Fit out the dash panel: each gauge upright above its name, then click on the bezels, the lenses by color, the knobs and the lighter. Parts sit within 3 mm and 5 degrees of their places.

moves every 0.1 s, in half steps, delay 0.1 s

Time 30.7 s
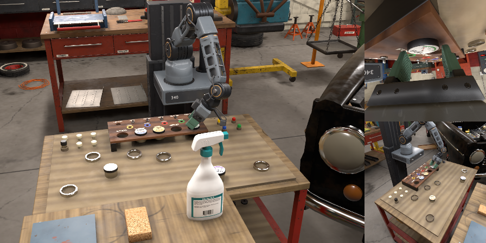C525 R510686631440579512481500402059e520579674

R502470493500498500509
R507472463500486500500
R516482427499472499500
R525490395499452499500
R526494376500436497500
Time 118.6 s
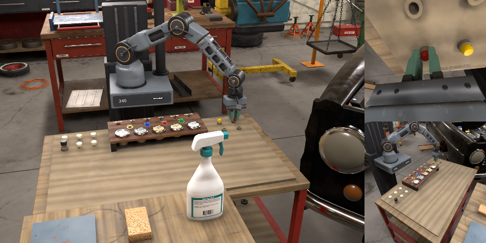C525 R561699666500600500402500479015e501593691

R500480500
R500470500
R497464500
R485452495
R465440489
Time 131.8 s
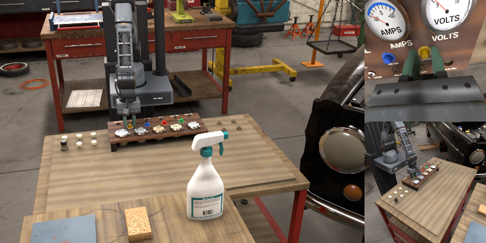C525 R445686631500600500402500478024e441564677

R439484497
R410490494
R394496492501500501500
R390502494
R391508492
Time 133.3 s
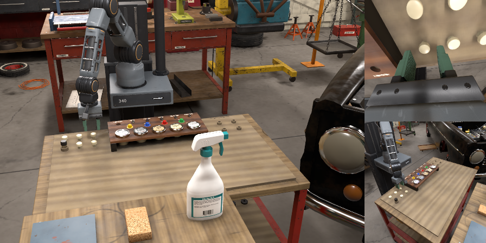C525 R406691628500600500402500478042e421569672

R501530501500502500468
R500528500
R500520500
R500510500
hold
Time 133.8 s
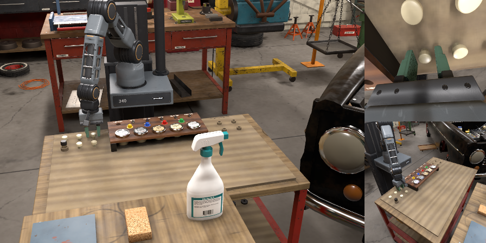C525 R406698629500600500402500479031e419574668

hold
hold
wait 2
R500492500
R500482500
R500474500
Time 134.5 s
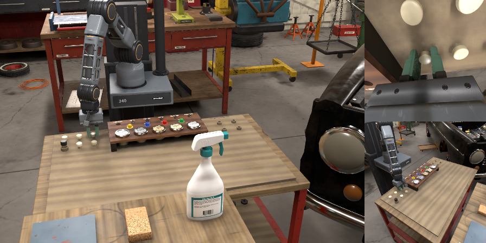C525 R406698629500600500402500479022e420573668

R501466501
R510450505
R524438508
R555438517
R584448525
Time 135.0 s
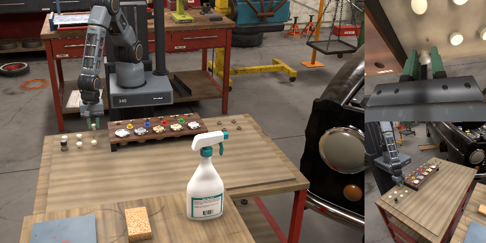C525 R408686629500600500402500479022e423566676

R602468530
R607486532
R600498530
R590502528
R573506522
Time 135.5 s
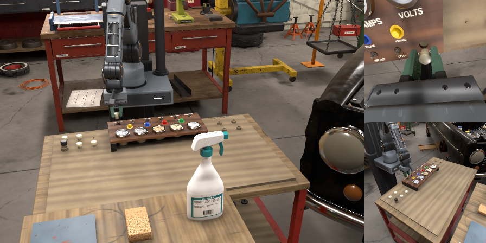C525 R434678637499600500402499479022e436559687

R556508516
R536510510
R521508505
R510506502
hold
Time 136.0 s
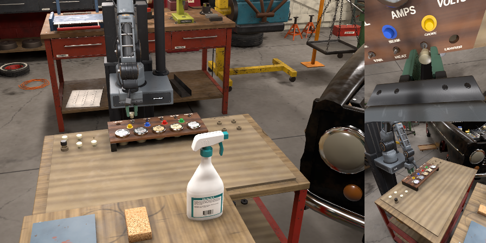C525 R447680642499600500402500479022e441559688

R500500500
hold
hold
R500504500
R500506500499500499500
R500508500
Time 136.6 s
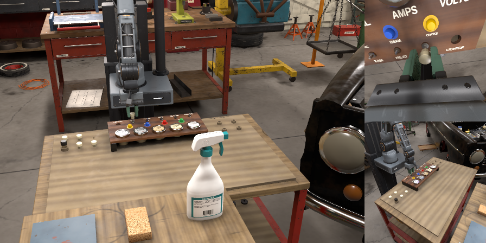C525 R448681642500600500402500479022e441559687

R500510500
R500512500
R500510500
R500510500
R500510500
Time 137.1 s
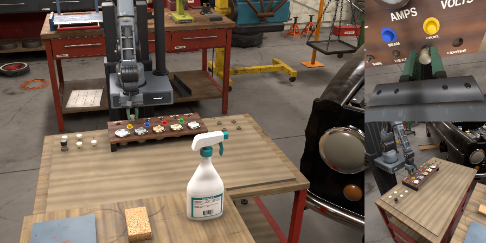C525 R448684642500600499402500479022e442560685

R500510500
R500510500
hold
hold
R500506500500500500515
R500504500500500500509
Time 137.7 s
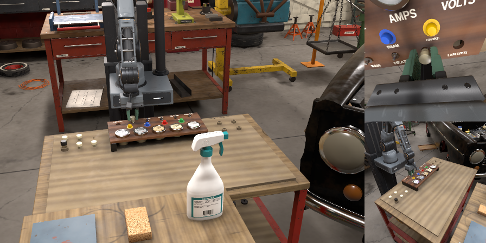C525 R448685642500600499402500479022e442561683

hold
R500502500
hold
hold
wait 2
R499492499
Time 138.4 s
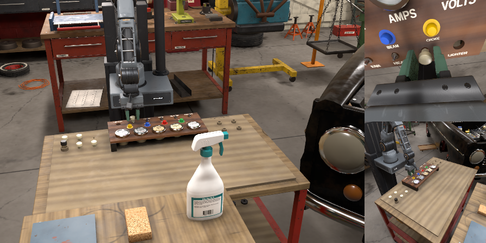C525 R448685642500600499402500479031e442561683

R500484500
R500476500
R497472497500500500511
R477476481
R453482465
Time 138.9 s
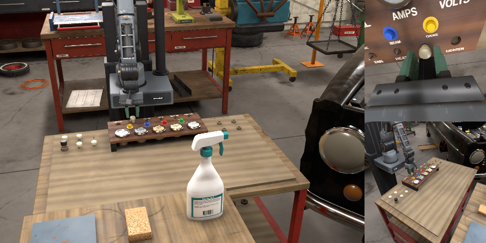C525 R447680641500600499402500479031e441559688

R431490447503500500500
R418494437
R412500432
R412504432
R413514434
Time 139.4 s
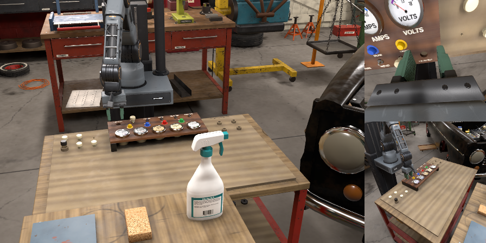C525 R429678627501600500402501479042e434562681

R420528438
R439542453
R463550469
R482544484
R493530493499498501500
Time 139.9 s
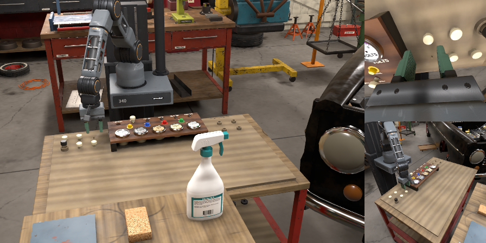C525 R411686613501600501402501479042e424572667

R499514499
hold
hold
R500510500
R499522501
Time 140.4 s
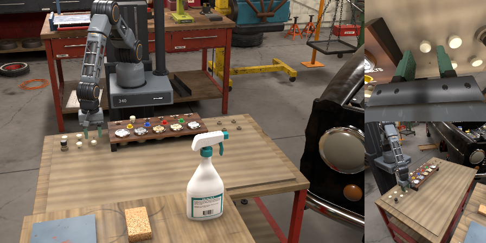C525 R410690612500600500402500478042e424575665

R500530500
R500530500500502500468
R500526500
R500520500
hold
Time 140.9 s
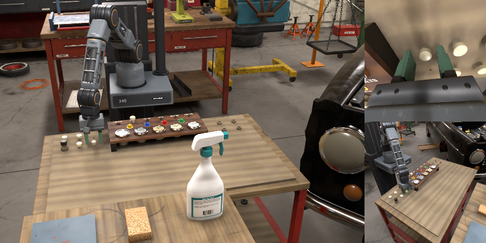C525 R410698612500600500402500479042e423579661

R500502500
hold
hold
hold
hold
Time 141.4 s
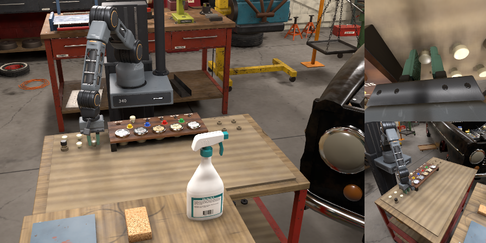C525 R410699612500600500402500479022e422580661

R500492500
R500482500
R500474500
R501466501
R507448504
R515434510
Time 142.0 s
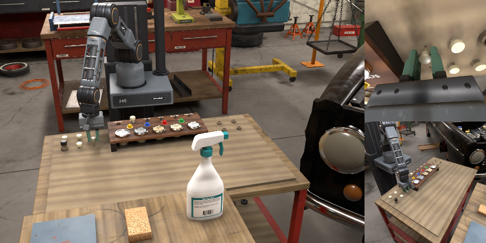C525 R410693612500600500402500479022e423576664

R537428525
R563430537
R582444549
R592464557
R596484558
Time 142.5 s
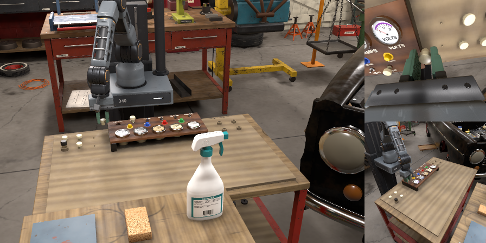C525 R423675620500600500402500479022e431564678

R599494558
R599502558
R597506560
R589512554
R576516546
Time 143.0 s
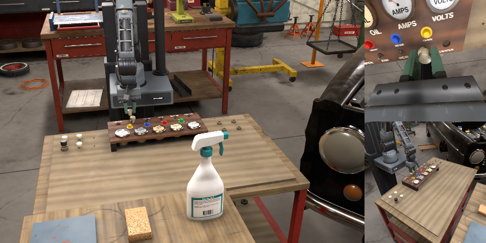C525 R449673636499600500402499479022e441558690

R558522536
R542528524
R524526513
R511520506
hold
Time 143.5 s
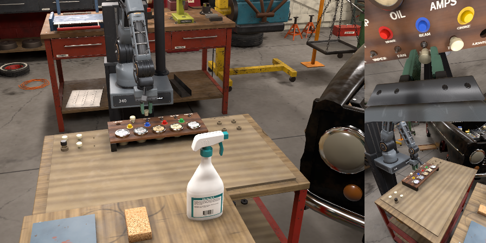C525 R463679645500600500402500479022e447558690

hold
hold
hold
R500504500499500499500
R500508500
R500510500
